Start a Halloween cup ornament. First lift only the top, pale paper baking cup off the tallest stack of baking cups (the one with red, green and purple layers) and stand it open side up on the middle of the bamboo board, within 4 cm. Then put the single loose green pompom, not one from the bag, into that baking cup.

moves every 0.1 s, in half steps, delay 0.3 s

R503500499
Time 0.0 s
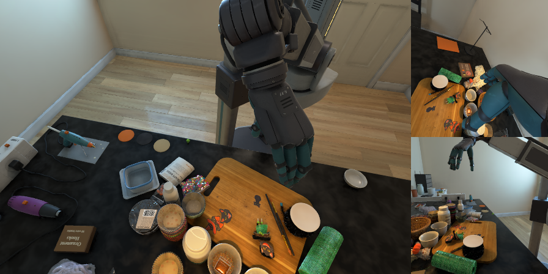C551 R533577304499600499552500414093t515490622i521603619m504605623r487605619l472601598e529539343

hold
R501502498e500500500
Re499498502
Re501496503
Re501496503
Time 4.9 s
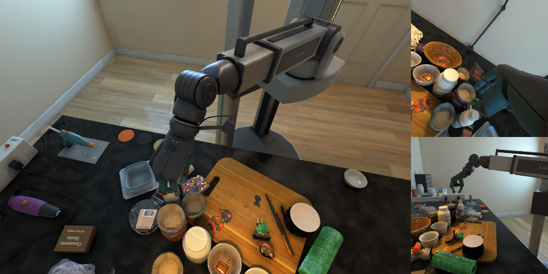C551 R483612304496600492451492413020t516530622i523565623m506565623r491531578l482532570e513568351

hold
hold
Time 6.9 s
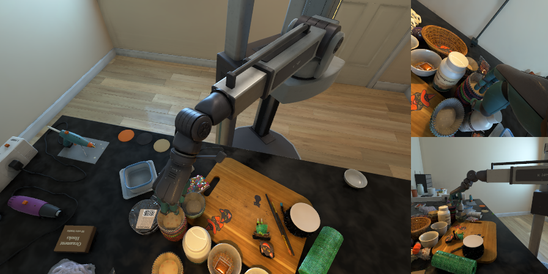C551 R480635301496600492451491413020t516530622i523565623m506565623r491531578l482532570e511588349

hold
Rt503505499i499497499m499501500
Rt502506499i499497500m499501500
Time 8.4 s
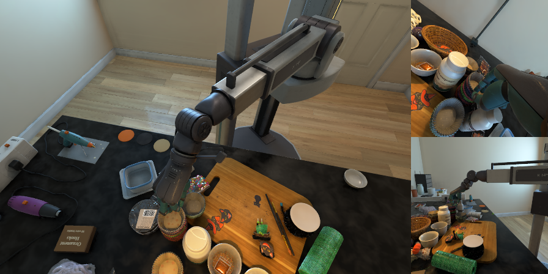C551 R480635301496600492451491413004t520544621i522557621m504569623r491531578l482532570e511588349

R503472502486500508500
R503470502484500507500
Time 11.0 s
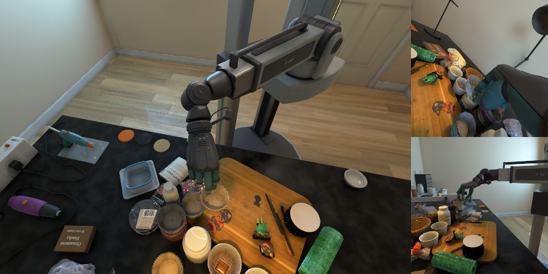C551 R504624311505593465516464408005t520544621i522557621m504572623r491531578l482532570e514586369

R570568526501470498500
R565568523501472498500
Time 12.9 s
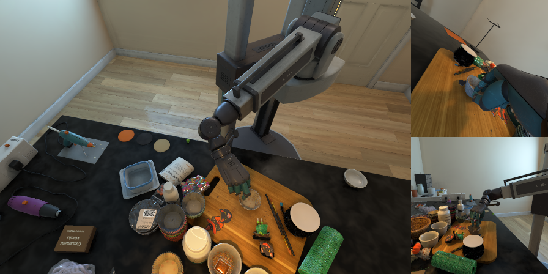C551 R529657321519593470549464421008t520543621i522558621m504573623r491531578l482532570e522614371

Rt496488501i501507501m501501500
Rt497492501m501499500
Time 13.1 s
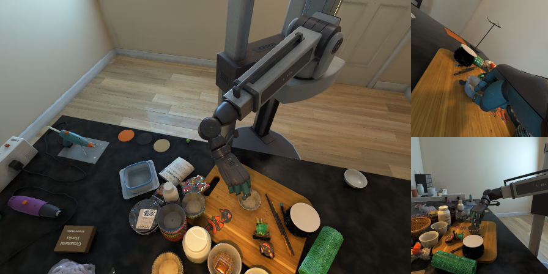C551 R529657321519593470549464421010t520542621i522560622m504574623r491531578l482532570e522614371

R500494500t498496500m501498500
R501482498i501501500m501497500
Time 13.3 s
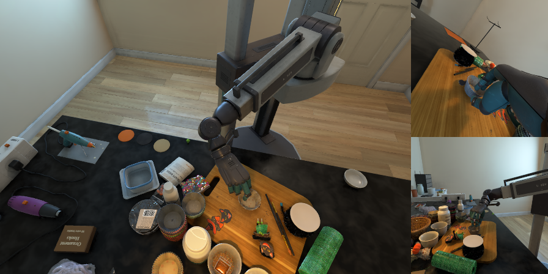C551 R529657321519593470549464421024t518532622i523566622m505577623r491531578l482532570e522614371

R500466500502500501500
R498448503505500503500m500497500
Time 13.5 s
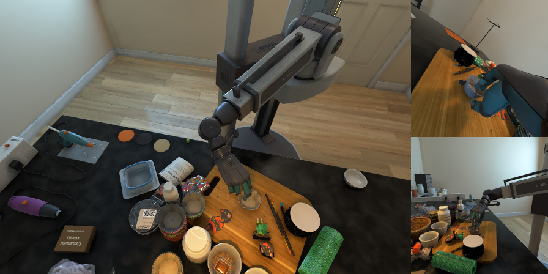C551 R529657321519593470549464421029t516528622i523568623m506576623r491531578l482532570e522614371

R486446520507500504500m500497500
R466460543509500505500m500497500
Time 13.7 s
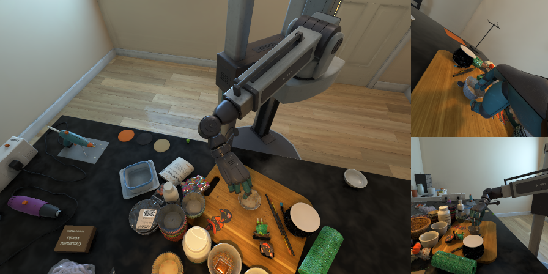C551 R529654321519594470549465420029t516527622i524568623m506574623r491531578l482532570e522612371

R450478563512500507500m500497500
R443492571514500508500
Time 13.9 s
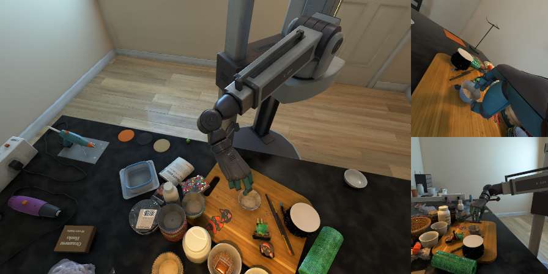C551 R528648322517595472550467420029t516527622i524569623m506573623r491531578l482532570e522607371

R438500575512500507500
R438502575512500507500m500499500
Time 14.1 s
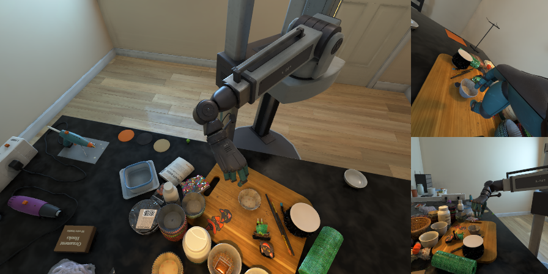C551 R523645328515596475550471419028t516527622i524569623m506571623r491531578l482532570e520602375

R440502576513500510500
R439502578515500511500
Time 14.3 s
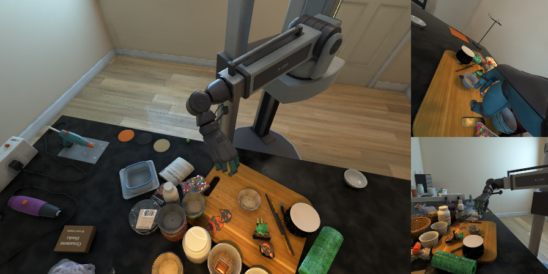C551 R516644337512597480551477417027t516527622i524569623m506569623r491531578l482532570e515599380

R437500577514498508500
R438500575514498508500
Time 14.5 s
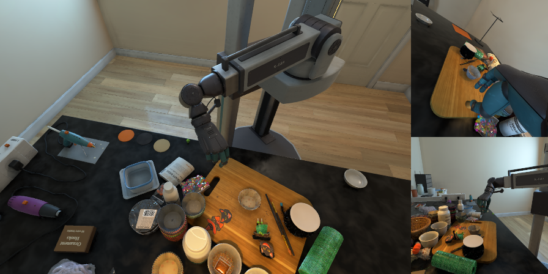C551 R509644345510598484551481416027t516527622i524569623m506569623r491531578l482532570e510598385

R438500575514500508500
R441500575514500508500
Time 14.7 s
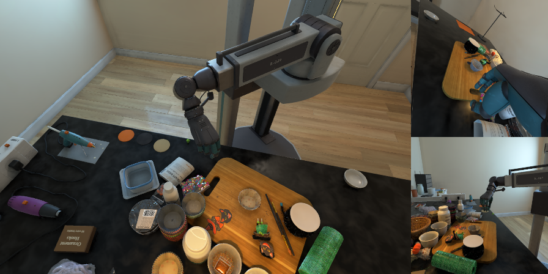C551 R502644354506599489552487416027t516527622i524569623m506569623r491531578l482532570e506596391

R448500567514500508500
R458500552510500506500
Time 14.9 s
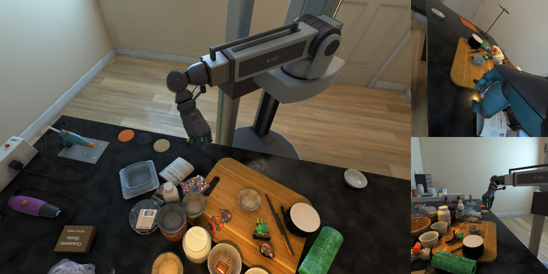C551 R495644363503600493553492415027t516527622i524569623m506569623r491531578l482532570e501595396

R471500534507500504500
R484500521505500503500
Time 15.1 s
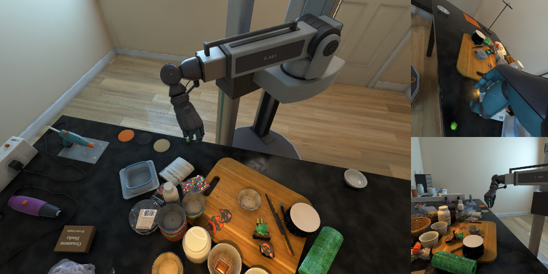C551 R489644372501600498553498415027t516527622i524569623m506569623r491531578l482532570e496594401

R492500509
R498500503
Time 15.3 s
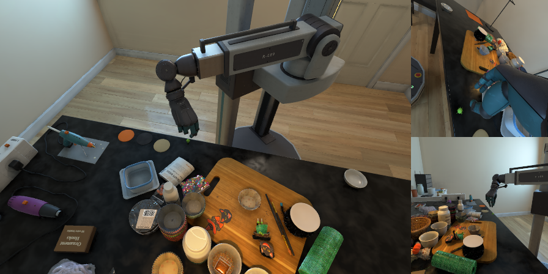C551 R485644377499600501552501415027t516527622i524569623m506569623r491531578l482532570e492593404

R500500500502500501500
hold
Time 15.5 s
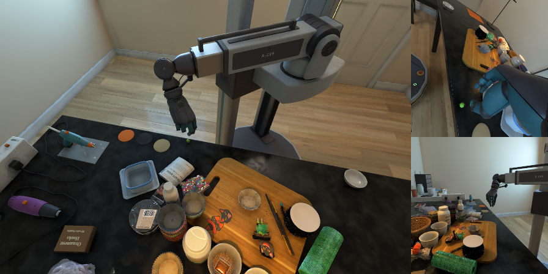C551 R483645379499600502552503415027t516527622i524569623m506569623r491531578l482532570e491592406

hold
hold
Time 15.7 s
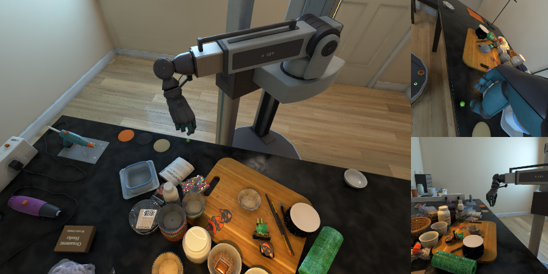C551 R483645379498600503552503415027t516527622i524569623m506569623r491531578l482532570e490592406

R502510501t499496500i500504500m500504500
R501524505t499495500m500505500
R499544509
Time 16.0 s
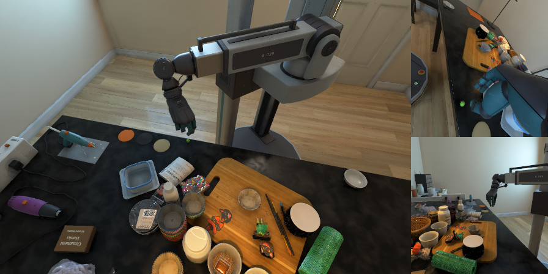C551 R483645379498600503552504415027t516527622i524569623m506569623r491531578l482532570e490592406

R498560511
R498560508i500501500
